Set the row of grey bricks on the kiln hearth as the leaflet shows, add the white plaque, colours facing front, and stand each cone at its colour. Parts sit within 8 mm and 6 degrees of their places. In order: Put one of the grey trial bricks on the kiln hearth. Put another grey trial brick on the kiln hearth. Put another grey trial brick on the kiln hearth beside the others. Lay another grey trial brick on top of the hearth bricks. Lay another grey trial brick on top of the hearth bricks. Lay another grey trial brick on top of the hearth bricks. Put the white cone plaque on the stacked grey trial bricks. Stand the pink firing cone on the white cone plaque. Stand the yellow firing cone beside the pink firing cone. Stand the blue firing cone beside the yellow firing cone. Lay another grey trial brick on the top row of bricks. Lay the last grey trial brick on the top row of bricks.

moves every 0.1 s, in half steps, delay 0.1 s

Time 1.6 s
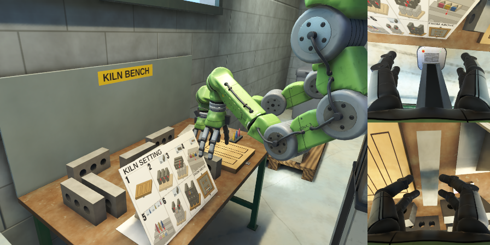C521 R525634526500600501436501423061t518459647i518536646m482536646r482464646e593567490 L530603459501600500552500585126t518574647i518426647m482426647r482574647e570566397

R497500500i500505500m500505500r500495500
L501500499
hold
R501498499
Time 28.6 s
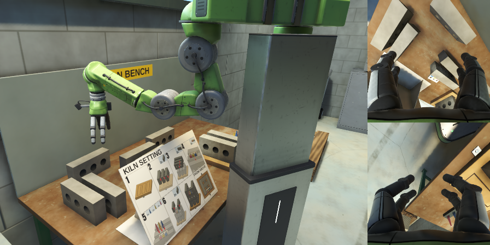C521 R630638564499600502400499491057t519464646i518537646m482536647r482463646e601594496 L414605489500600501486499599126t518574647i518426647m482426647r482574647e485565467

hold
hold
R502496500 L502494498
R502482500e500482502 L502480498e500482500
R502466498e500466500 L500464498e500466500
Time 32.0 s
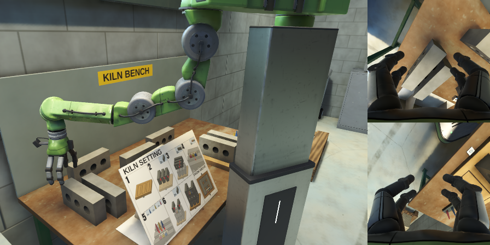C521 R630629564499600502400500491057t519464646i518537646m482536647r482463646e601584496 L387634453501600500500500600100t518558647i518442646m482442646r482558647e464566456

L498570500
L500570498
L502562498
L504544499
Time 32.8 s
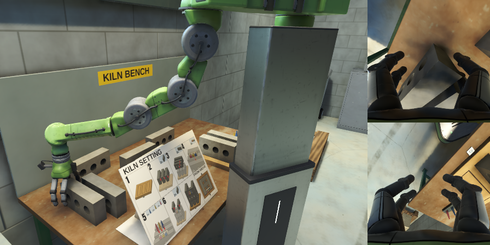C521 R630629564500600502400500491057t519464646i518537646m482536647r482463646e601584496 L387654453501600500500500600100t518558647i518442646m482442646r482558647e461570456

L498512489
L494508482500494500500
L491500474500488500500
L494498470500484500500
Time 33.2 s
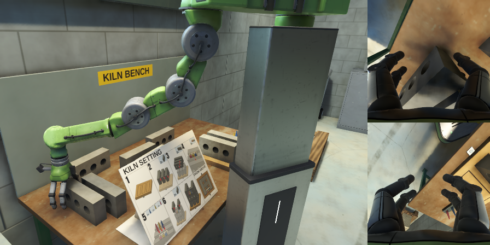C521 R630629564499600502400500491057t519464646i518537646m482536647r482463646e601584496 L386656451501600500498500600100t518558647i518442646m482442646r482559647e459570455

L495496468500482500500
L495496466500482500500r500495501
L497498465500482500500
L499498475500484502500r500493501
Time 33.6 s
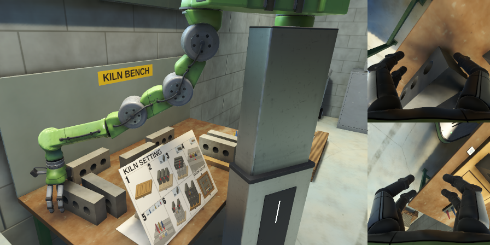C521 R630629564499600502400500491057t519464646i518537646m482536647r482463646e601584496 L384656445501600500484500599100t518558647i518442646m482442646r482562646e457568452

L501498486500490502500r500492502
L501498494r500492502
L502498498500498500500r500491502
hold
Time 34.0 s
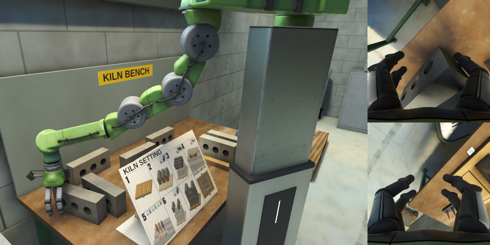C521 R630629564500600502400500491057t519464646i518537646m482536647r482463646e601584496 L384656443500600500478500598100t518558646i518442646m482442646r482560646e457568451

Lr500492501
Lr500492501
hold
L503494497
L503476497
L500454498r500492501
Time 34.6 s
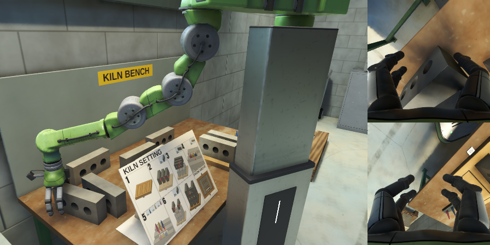C521 R630629564500600502400500491057t519464646i518537646m482536647r482463646e601584496 L384656443501600501478500597100t518558647i518442646m482442646r482559646e457568451

L500428498
L500414498500498500500
L498426498500484500500
L495450497500470500500r500495501
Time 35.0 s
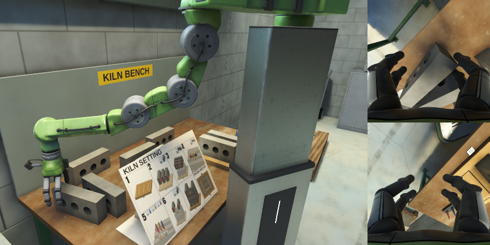C521 R630629564500600502400500491057t519464646i518537646m482536647r482463646e601584496 L384641443500600500476500597100t518558647i518442646m482442646r482554647e460566452

L487476495500464498500r500503500
L477492495500464498500r500506499
L473502494500464500500
R502500500 L473506494500462500500
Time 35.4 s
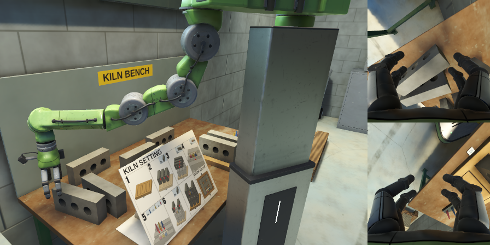C521 R630629564499600502400500491057t519464646i518537646m482536647r482463646e601584496 L381637442501600500455500589100t518558647i518442646m482442646r482555647e457564451

L475508495500462500500
L475508495500464502500r500501500
L478510495500472502500
L480508496500480502500
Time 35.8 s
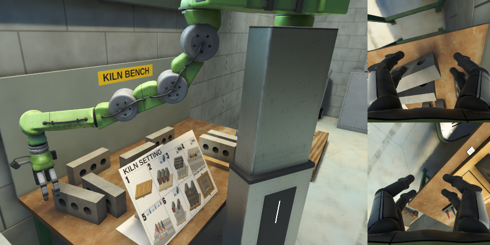C521 R630629564499600502400500491057t519464646i518537646m482536647r482463646e601584496 L374639441501600500432500573100t518558647i518442646m482442646r482558647e450561450

L486504497500488502500
L494500499502494500500
hold
L502498498
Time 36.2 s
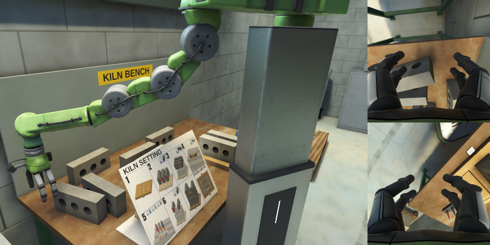C521 R630629564500600502400500491057t519464646i518537646m482536647r482463646e601584496 L371641440501600501424500565100t518558647i518442646m482442646r482558647e445557450

hold
hold
L502496498
R502490498e500488500 L502486498e500486500
R502474498e500472500 L502472498e500470502
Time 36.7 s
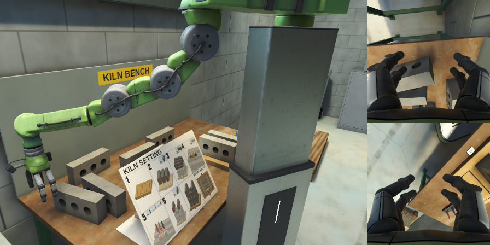C521 R630629564500600502400500491057t519464646i518537646m482536647r482463646e601584496 L371641440501600501424500565100t518558647i518442646m482442646r482558647e445556450

R502460498e500460500 L502458500e500460502
R502456498e500458500 L504454501e502458502
R502460498e500458500 L504458499e500456500
R502474500e500470500 L502472498e498466500
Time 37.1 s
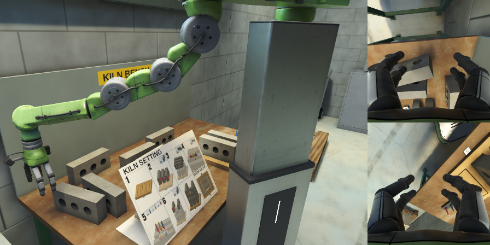C521 R630620564500600502400500491057t519464646i518537646m482536647r482463646e601575496 L371632440500600501424500565100t518558647i518442646m482442646r482558647e445548450

R502490500 Le498484500
hold
L502496500
hold
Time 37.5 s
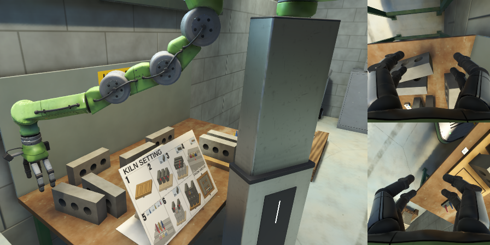C521 R630618564500600502400500491057t519464646i518537646m482536647r482463646e601573496 L371630440501600501424500565100t518558647i518442646m482442646r482558647e445546450

hold
L520494502500478502500t500495500i500505500m500505500r500496500
L538492506498454500500t500490500i500511500m500511500r500490500
R504500499 L550492507498434500500t500489500i500513500m500513500r500488500
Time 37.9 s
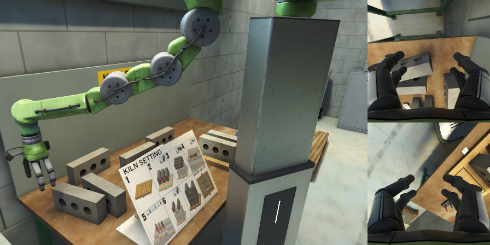C521 R630618564500600502400500491057t519464646i518537646m482536647r482463646e601573496 L373629440500600501418500557095t518555647i518445646m482445646r482556647e450550451

L550490507500418500500t500492500i500512500m500513500r500488500
L551494509500410500500t500495500i500512500m500512500r500488500
L547494508500408500500t500496500i500505500m500505500r500495500
L548498506500408498500t500495500i500505500m500504500r500495500
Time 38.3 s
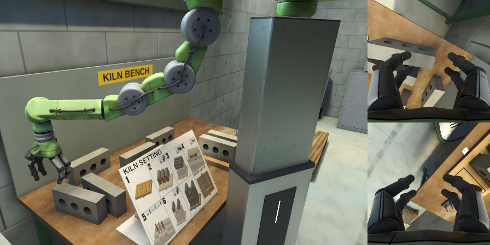C521 R630618564500600502400500491057t519464646i518537646m482536647r482463646e601573496 L382628442499600500400499509072t518545647i518458646m482459646r482543647e459557452

L546500504500410498500t500493500r500496500
L547504500500410498500i500515498m500515498r500484498
L547510498500410500500t500499500i500501500m500501500r500498500
L548514496500418500500t500499500
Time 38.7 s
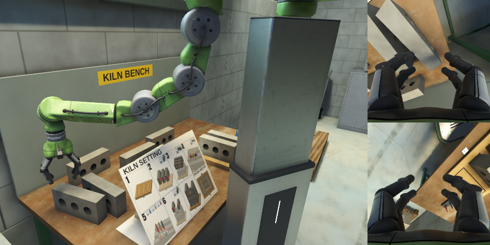C521 R630618564500600502400500491057t519464646i518537646m482536647r482463646e601573496 L394628443499600500422499437054t518538647i518468646m482468646r482532646e472565453

L544514495500430498500t500499500m500494501
L536508495500450498500
L525502497500470500500
L516498499500484500500
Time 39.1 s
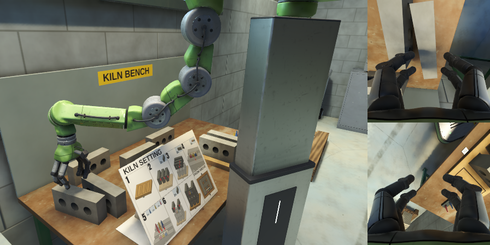C521 R630618564500600502400500491057t519464646i518537646m482536647r482463646e601573496 L402631442500600500458499409058t518537647i518463646m482463647r482536647e479569454

L508496500500492500500
L504498499
hold
hold
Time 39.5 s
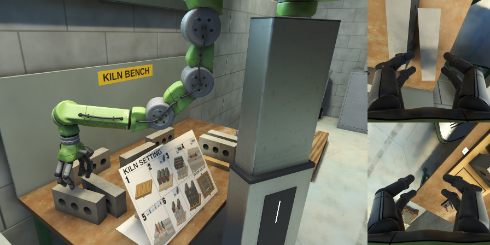C521 R630618564500600502400500491057t519464646i518537646m482536647r482463646e601573496 L404631442500600499463499407058t518537647i518463646m482463647r482536647e480569454

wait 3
L500498500
hold
L502498500
hold
hold
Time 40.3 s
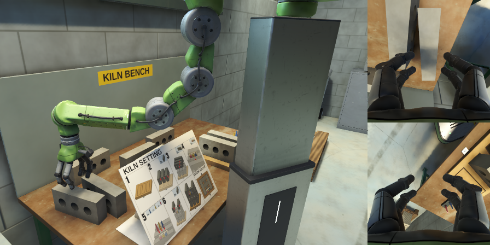C521 R630618564500600502400500491057t519464646i518537646m482536647r482463646e601573496 L404631442500600499463499407058t518537647i518463646m482463647r482536647e479569454

L500524498500498500500
L498548498502496500500
L498560498
L498556498
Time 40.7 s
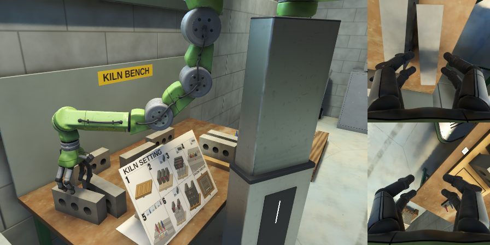C521 R630618564499600502400500491057t519464646i518537646m482536647r482463646e601573496 L403639442500600500464500407058t518537647i518463646m482463647r482536647e478570453

L503542497
L503526497
L502514498
L502506500
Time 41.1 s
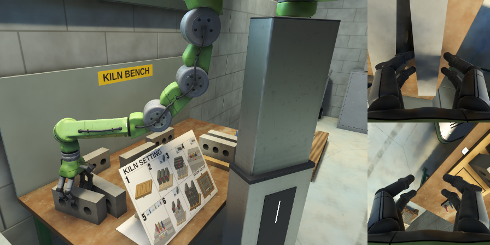C521 R630618564500600502400500491057t519464646i518537646m482536647r482463646e601573496 L403646442500600500464500407058t518537647i518463646m482463647r482536647e478571453

hold
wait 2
Lt500497500i500503500m500503500r500497500
Lt500492500i500505500m500505500r500495500
Lt500495500m500505500r500495500
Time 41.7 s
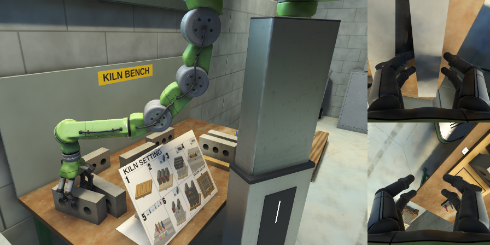C521 R630618564500600502400500491057t519464646i518537646m482536647r482463646e601573496 L403646442500600500464500407055t518536647i518464646m482464647r482535647e478571453

Lt500495500i500505500m500505500r500495500
Lt500496500i500499500m500499500r500495500
Lt500494498i500509498m500509498r500491498
Lt500480494i500529491m500530491r500472491
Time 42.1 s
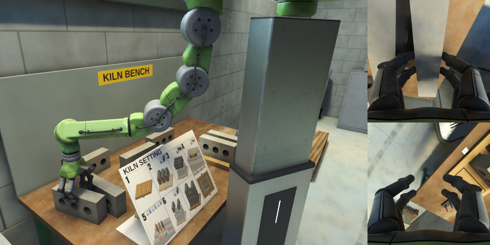C521 R630618564500600502400500491057t519464646i518537646m482536647r482463646e601573496 L403646442500600500464500407046t518529646i518467646m482467646r482529646e478571453

Lt500469487i500547479m500547478r500457479
Lt500465484i500550475m500550474r500453475
L502488498
L502474498m500549475
L500448498t500467485i500548476r500454476
L496424499m500548476
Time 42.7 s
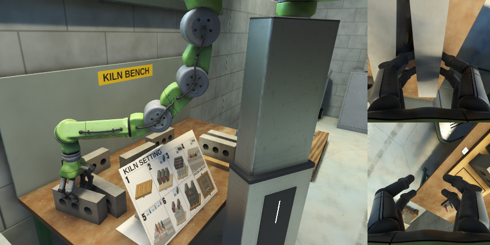C521 R629618564500600502400500491057t519464646i518537646m482536647r482463646e601573496 L404645442500600500464500407043t518528646i518469646m482469646r482528646e479571453

L500416500
L502432500
L500454500
L498472500
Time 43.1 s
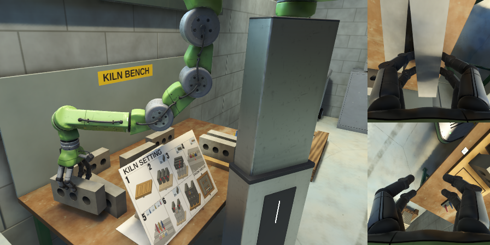C521 R630618564500600502400500491057t519464646i518537646m482536647r482463646e601573496 L404633442500600500464500407043t518528646i518469646m482469646r482528646e479570453

L498480498i500547477r500455477
hold
hold
hold
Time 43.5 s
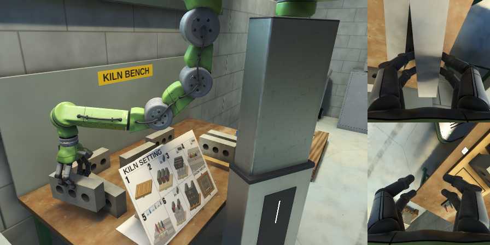C521 R630618564500600502400500491057t519464646i518537646m482536647r482463646e601573496 L403632442500600500464500407043t518528646i518469646m482469646r482528646e479569453

L506464501500502500500
L505438505500508500500
L505410515500514502500
L510400529500520500500
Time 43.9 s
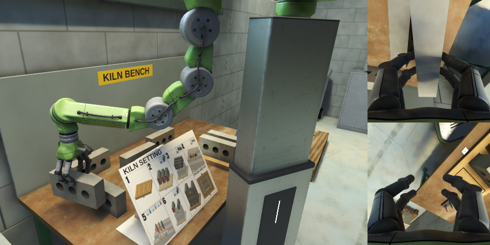C521 R630618564500600502400500491057t519464646i518537646m482536647r482463646e601573496 L403624442500600500461500408043t518528646i518469646m482469646r482528646e480567454

L524408548500522500500
L541430566502522500500
L558458580502518498500
L568474584500514498500
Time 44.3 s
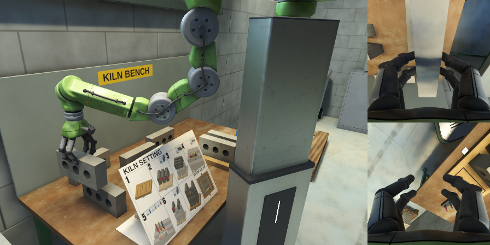C521 R630618564500600502400500491057t519464646i518537646m482536647r482463646e601573496 L409609453499600500447499415043t518528646i518469646m482469646r482528646e486565458

L574488585
R504500499500500500500 L574492583
L576494582
L578492582e557504502
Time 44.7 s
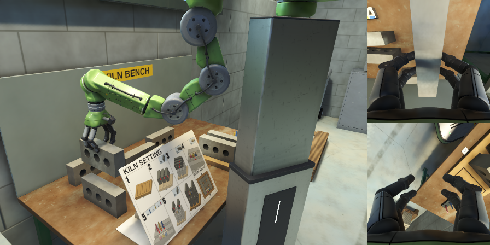C521 R630618564500600502400500491057t519464646i518537646m482536647r482463646e601573496 L422609469499600499443499418043t518528646i518469646m482469646r482528646e496567460

L581490581e554502497
L586488578e549500492
L586488574t500468486m500547477e543500489
L584488573e536500485
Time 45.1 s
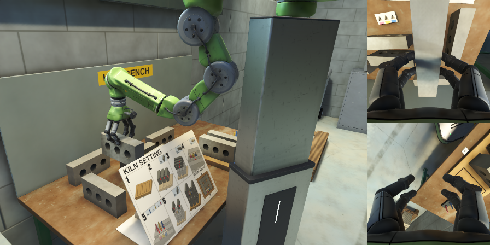C521 R630618564500600502400500491057t519464646i518537646m482536647r482463646e601573496 L440609489499600499443499418043t518528646i518469646m482469646r482528646e509568459

L586490574e528502486
L590490577e519498486
L592488575
L591486573
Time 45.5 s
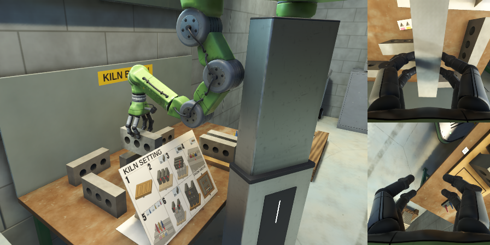C521 R630618564500600502400500491057t519464646i518537646m482536647r482463646e601573496 L458608505499600499443499418043t518528646i518469646m482469646r482528646e513569457

L591486571e499496496
L591484571e493492503
L592484569e492492510
L590484568e490490520
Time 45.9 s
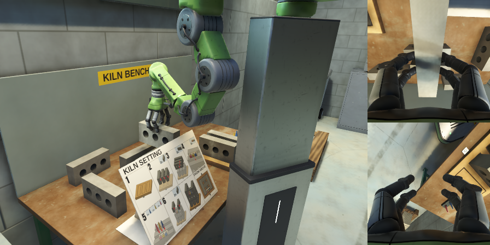C521 R630618564500600502400500491057t519464646i518537646m482536647r482463646e601573496 L477607520499600499443499418043t518528646i518469646m482469646r482528646e512568457

Re500500500 L590482568502500498500e490486528
L592480567e492490537
Re500504500 L592482565e497488542
L594484565e501490553
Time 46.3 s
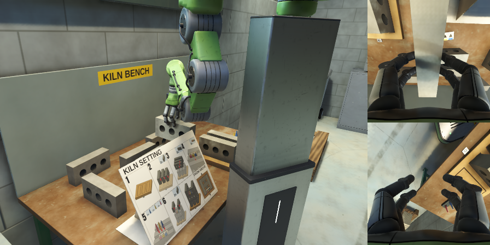C521 R630618564500600502400500491057t519464646i518537646m482536647r482463646e601573496 L493606533498600499444499417043t518528646i518469646m482469646r482528646e511567463

L594484565e506492559
L594484565e513492564
R501498496 L597484564e519490563
L599486562e524486569
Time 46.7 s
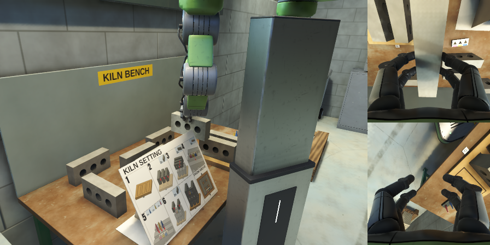C521 R630618565500600502400500491057t519464646i518537646m482536647r482463646e601574496 L515605550498600499444499417043t518528646i518469646m482469646r482528646e513565479

L597486562
L597488562
L598488560
L599490554
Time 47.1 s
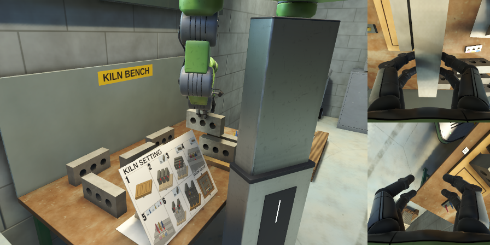C521 R630618565500600502400500491057t519464646i518537646m482536647r482463646e601574496 L533605562499600499444498417043t518528646i518469646m482469646r482528646e518563490

L601492552
L603496553
L602504551
L594514547
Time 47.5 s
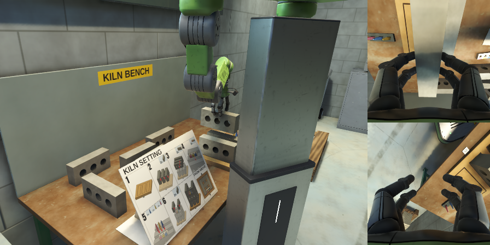C521 R630618565500600502400500491057t519464646i518537646m482536647r482463646e601574496 L557606576498600499444498417043t518528646i518469646m482469646r482528646e531558507

L572526534502500498500
L549532521
L527528508
L510516500
